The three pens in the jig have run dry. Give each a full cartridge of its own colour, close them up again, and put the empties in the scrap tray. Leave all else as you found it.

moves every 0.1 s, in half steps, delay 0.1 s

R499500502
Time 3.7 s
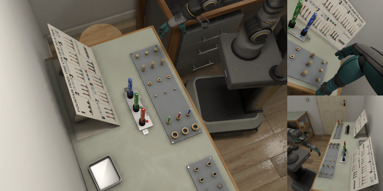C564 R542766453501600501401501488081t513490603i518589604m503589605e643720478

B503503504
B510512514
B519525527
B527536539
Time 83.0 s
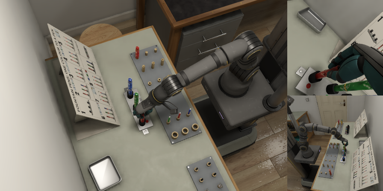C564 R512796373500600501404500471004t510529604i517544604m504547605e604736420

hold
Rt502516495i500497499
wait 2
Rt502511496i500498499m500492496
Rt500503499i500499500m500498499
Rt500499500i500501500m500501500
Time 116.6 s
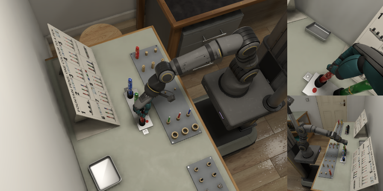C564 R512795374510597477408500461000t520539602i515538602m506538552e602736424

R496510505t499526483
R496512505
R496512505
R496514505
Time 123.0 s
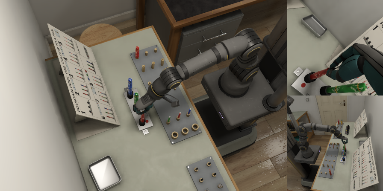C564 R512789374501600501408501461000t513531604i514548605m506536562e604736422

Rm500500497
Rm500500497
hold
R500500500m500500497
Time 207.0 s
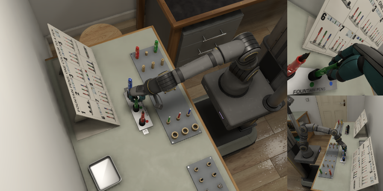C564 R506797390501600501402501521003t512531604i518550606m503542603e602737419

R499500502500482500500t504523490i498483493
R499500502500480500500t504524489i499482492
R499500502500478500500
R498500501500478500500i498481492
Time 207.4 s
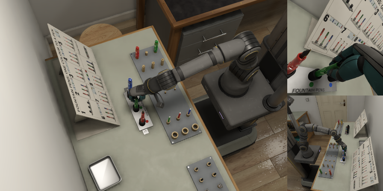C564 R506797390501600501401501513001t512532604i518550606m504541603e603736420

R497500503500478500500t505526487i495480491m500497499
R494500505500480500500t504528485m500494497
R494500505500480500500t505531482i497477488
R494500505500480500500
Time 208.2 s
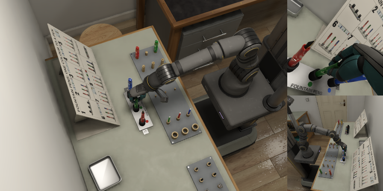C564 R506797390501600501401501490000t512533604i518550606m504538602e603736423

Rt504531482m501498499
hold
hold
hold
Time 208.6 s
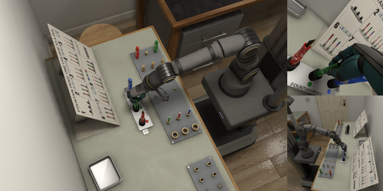C564 R506797390500600501401501486000t513533604i518550606m504538602e603736423

hold
R497500503500484500500t503530483m500499499
R498500501500468500500
R498500501500456500500
R498500501500450500500t502529484i498477489
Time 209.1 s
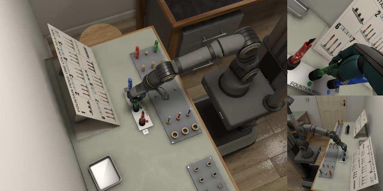C564 R506797391501600501402501480000t513533604i518551606m504538602e603736424

R495500503500448500500
R495500503500448500500t500528485
R496500501500448500500m500500501
R496502501500446500500
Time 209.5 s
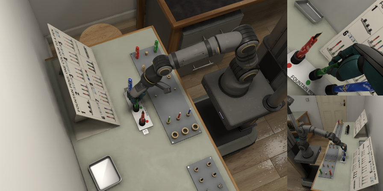C564 R506797391500600501411501455000t515534604i519551606m504538601e601736426

R496502501500446500500
R496502499500446500500
R496500499500446500500t498527485m500501500
R496500499500446500500
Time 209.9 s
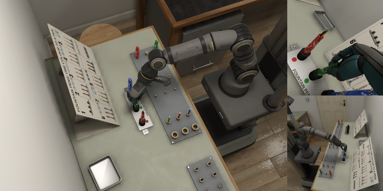C564 R505797391500600501427501432000t514534604i519551606m504538602e597737428

R496502499500446500500
R497502497500450500500i497478490m500498499
R497502497498464499500
hold
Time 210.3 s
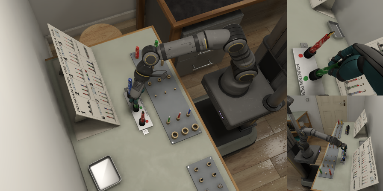C564 R505797391499600501449501414000t510534603i519550606m503540603e592740429

hold
R497502497501496498500t508526486i497480490m501495497
hold
hold
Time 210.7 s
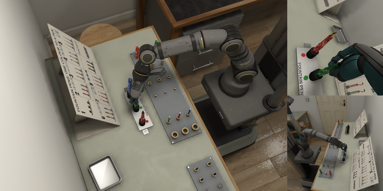C564 R505797391499600501457500410000t509535603i519549605m503540603e590741430

hold
R497500497500494500500t507525487i497481491
R499500498500490500500t506522489i497483492m501497498
R498498499500486500500t505520491i497485494m501498499
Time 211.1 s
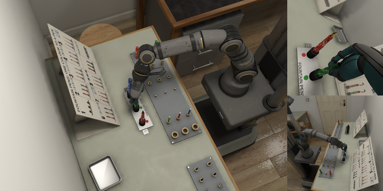C564 R505797391500600501458501409000t510534603i520549605m503540603e589741430

R499496498500484500500t505518492i498485494m501499499
R499494498500484500500t503517492m500501500
R499494498500484500500t502516493i500484494m500501500
R499494498500488500500t501516493
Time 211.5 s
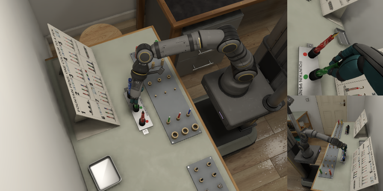C564 R505796391500600501465501406000t512534603i518552606m504539602e587742430

Rt501515494
hold
Ri497486495
Ri497487495
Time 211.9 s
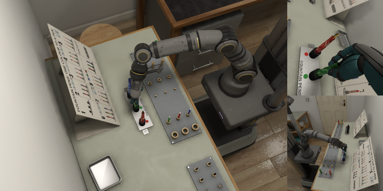C564 R505796391500600501470501405000t511534604i520550606m503540603e586743430

Rt501515494
hold
hold
R501498498t501508497i499493497
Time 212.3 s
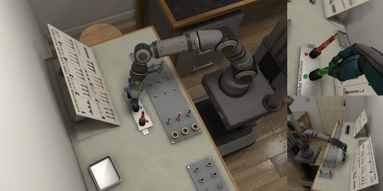C564 R505796391500600501470501405000t511533604i519552606m503540603e586743430

Rt501500500i501500500
R501496498t500499500i500501500m500501500
R501494496t500499500i500501500m500502500
R503492497t500498500i499502500m500503500
R503492497500502500500t500498500i500503500m500504501
R503494497500514500500t501491500i500507500m500515502
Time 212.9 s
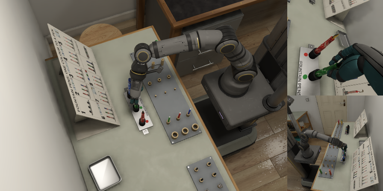C564 R505796391499600501470501405005t511530604i519554606m503542603e586743430

R503496497500532500500t501490500i499506499m500520501
R503496497500556500500t501492500i499503499m500520501
R502498501500578500500t501496500m500508501
R500498500500592500500m500499501
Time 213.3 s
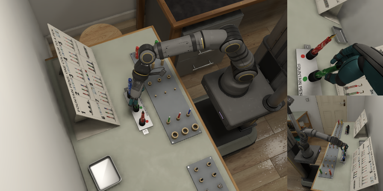C564 R505795390500600501453501412027t512521604i518559605m503562604e590741430

R499498502500598500500
R500498500500600500500m500497500
R498498499499600502500
R499498498499600502500
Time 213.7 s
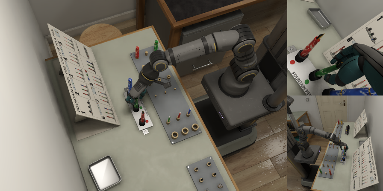C564 R506795391502600501415502448027t512520604i518559605m503559605e599737427

R499498498501602502500
R496496499501602502500
R496498501501602502500
R494496500501602502500
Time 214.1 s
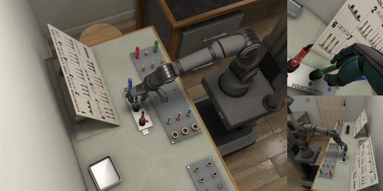C564 R506795390502600500400502499026t512520604i518559605m503559605e603736423

R495496503503602503500
R496496501504604501500
R498498501502604501500
R498500499502602501500
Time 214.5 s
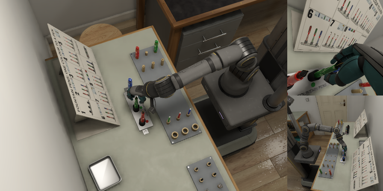C564 R505795390502600500415502552026t512520604i518559605m503559605e599739415

R500500500502600501500
R500500500502586501500
R500502500502568501500
R500502500500542500500
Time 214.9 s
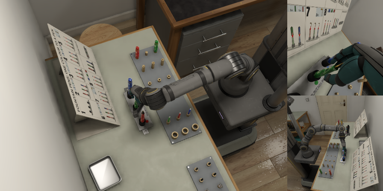C564 R505795389501600499452501588026t512520604i518559605m503559605e591748405

R500502500500522500500
hold
hold
hold
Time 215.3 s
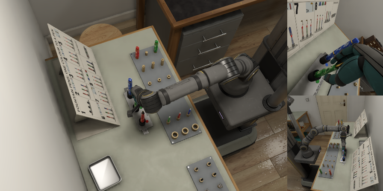C564 R505795389501600499464501593026t512520604i518559605m503559605e587752402

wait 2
R498498501t500502500i500498500m500498500
R496498501t500504500i500496500m500495500
Ri500496500
Rt500504500i500496500m500495500
Rt500503500i500496500m500495500
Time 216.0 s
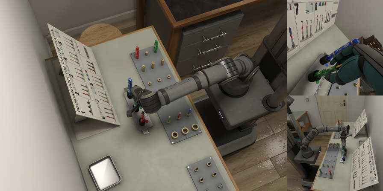C564 R505795389501600499464501593019t513524604i518556605m503555605e586753402

Rt500503500i500496500m500495500
R500500500t500503500i500495500m500495500
Rt500504500i500495500m500495500
Rt500504500i500495500m500495500
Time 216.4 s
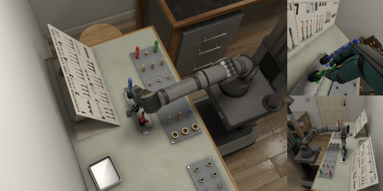C564 R505795389501600499464501593010t513527604i518550605m503549605e586753402

Rt500504500i500495500m500501500
Rt500501500i500499499m500498499
Rt500505498i500496498m500496498
Rt501509497i499494497m501494498
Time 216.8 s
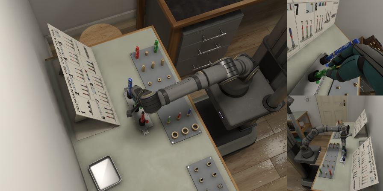C564 R505795389501600499464501593007t513529605i518549606m503548606e586753402

Rt501508497m501495498
Ri499493498
Rt501509497m500495498
Rt501511496i500491497m500494497
R499498502
R499496502500498500500
R499496502500488500500t500507498i499495498m501495498
R499496502500474500500
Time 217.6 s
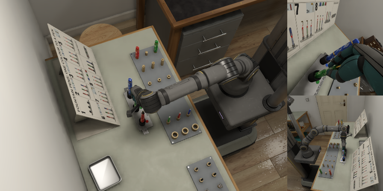C564 R505795389501600500464501593004t513531604i519547605m503547605e586753402

R502496501500454500500t500508497
R502496501500438500500t501510497i499493498
R502496501500426500500t501512496i499493497
R502496501500422500500i499492497m500494498
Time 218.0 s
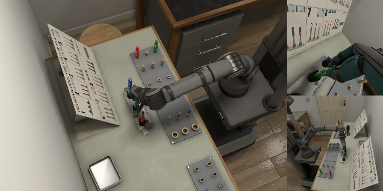C564 R505795389501600500442501582004t513530604i518547605m504547606e591748405

R501496502500420500500m500494497
R501496502500418500500
R501496502500418500500t499511496
R502496501500418500500
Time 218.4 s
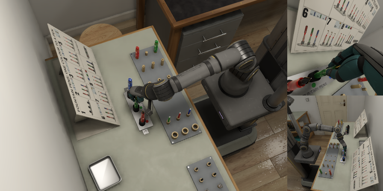C564 R505795389502600501413501549003t515531604i518547605m503546605e598740413

R502496501498420499500
R502496501498420499500
R501498502498420501500
R501498504499420502500
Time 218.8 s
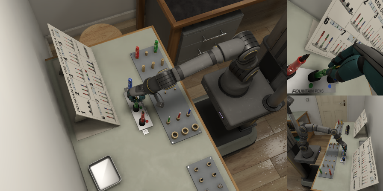C564 R505795389502600501400502507003t514531604i518547605m503547605e602737420

R501498504499420502500
R501498504500420500500
R499498504498418499500
R499498504498418499500t498510496
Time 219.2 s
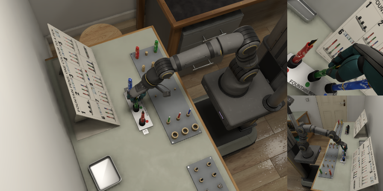C564 R505795390500600502407501464003t514531604i518547605m503547605e602736425

R497498503498418499500
R497498503498418499500
R497496503498418499500
R497496503498418499500
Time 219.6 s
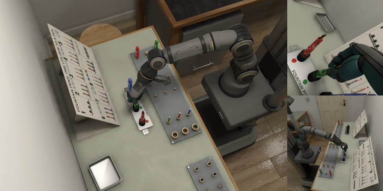C564 R505795390500600502431502428003t514531604i518547605m503547605e597737428

R497496503498418499500
R497496503497418497500
R496498505497418497500t497511496
R494498505499420498500
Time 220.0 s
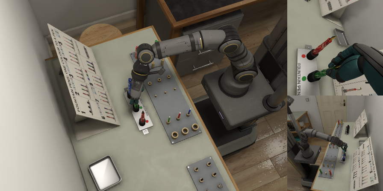C564 R505794390499600502469501405003t514531604i518546605m503547605e588742430

R496498505498430499500
R496500505498444499500
R497500503498466499500
hold
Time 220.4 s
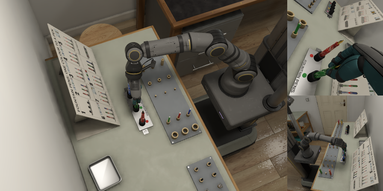C564 R505794390499600501505501400003t514531604i518547605m503546605e578750430

R497500503501494498500
hold
hold
Rt496510497
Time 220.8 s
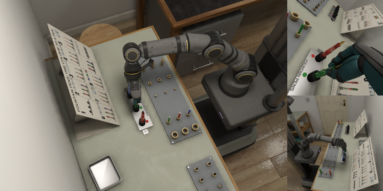C564 R505794390499600501510501400003t514531604i518547605m503546605e576752430

hold
hold
R498500501t499505498i500496498m500497499
R499500502t501500500i500500501m500499500
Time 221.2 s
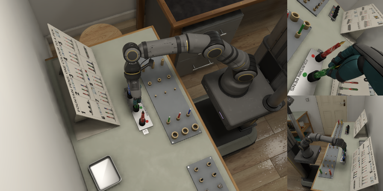C564 R505794390499600501510501401003t513531604i518547605m503546605e576752430

R499502502t501499500i500501500m500501500
R501504502500502500500t500498500i500501500m500502500
R501504502500516500500t499498499i500502499m500502499
R501502502500534500500t499497500i500502500m500503500
R502500501501560498500t499492500i499509499m500511499
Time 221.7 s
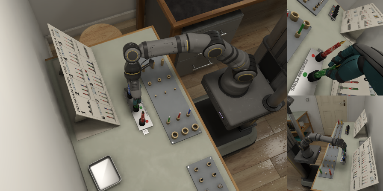C564 R505795391499600501508501400008t514529604i519550606m503549605e576751430

R502498501501582498500t499493501i499510500m501511500
R502498501500596500500i499507500m501506500
R500498500500602500500t500498500i500502500
R500498500499604502500i500499500m500499500
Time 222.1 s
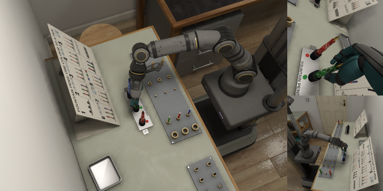C564 R505795391500600502471502404025t513522605i518559605m504559605e586743430

R500498500499606502500
R500498500499606502500
R501498498499606502500
R501498498499604502500
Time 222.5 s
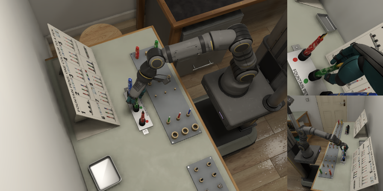C564 R505795391501600502423502436024t513521604i518558605m504558605e598737428

R499496498499604502500
R497496497501604502500
R496498499501606502500
R496500499504608501500
